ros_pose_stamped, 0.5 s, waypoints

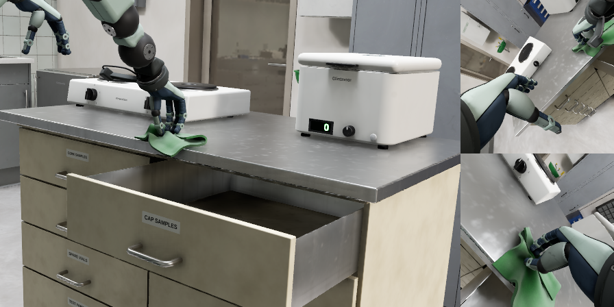R 603 -177 184, 9 0 -100, 99 11 9, 15, tips 13 23 105, 18 51 105, 3 51 105, -11 46 102. L 460 35 338, 0 0 -100, -100 0 0, 81, tips 13 10 103, 18 -89 104, 3 -89 105, -11 -90 102. Camera -292 -1030 388, 78 59 -20, 61 -79 5
right_pose: {position: {x: 0.6030, y: -0.1769, z: 0.1841}, orientation: {x: 0.666, y: 0.745, z: 0.030, w: 0.031}}
right_gripper: {position: 0.0154}
right_thumb: {thumb_x: 0.0126, thumb_y: 0.0229, thumb_z: 0.1046}
right_index: {index_x: 0.0180, index_y: 0.0507, index_z: 0.1053}
right_middle: {middle_x: 0.0035, middle_y: 0.0511, middle_z: 0.1053}
right_ring: {ring_x: -0.0106, ring_y: 0.0457, ring_z: 0.1025}
left_pose: {position: {x: 0.4598, y: 0.0349, z: 0.3378}, orientation: {x: 0.707, y: -0.707, z: -0.001, w: 0.000}}
left_gripper: {position: 0.0806}
left_thumb: {thumb_x: 0.0126, thumb_y: 0.0103, thumb_z: 0.1033}
left_index: {index_x: 0.0178, index_y: -0.0890, index_z: 0.1043}
left_middle: {middle_x: 0.0034, middle_y: -0.0895, middle_z: 0.1053}
left_ring: {ring_x: -0.0106, ring_y: -0.0901, ring_z: 0.1021}

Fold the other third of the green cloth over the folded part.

right_pose: {position: {x: 0.6093, y: -0.1556, z: 0.1830}, orientation: {x: 0.676, y: 0.735, z: 0.040, w: 0.040}}
right_gripper: {position: 0.0239}
right_thumb: {thumb_x: 0.0125, thumb_y: 0.0194, thumb_z: 0.1046}
right_index: {index_x: 0.0179, index_y: 0.0588, index_z: 0.1055}
right_middle: {middle_x: 0.0034, middle_y: 0.0593, middle_z: 0.1053}
right_ring: {ring_x: -0.0106, ring_y: 0.0581, ring_z: 0.1018}
left_pose: {position: {x: 0.4600, y: 0.0349, z: 0.3377}, orientation: {x: 0.707, y: -0.707, z: -0.001, w: 0.000}}
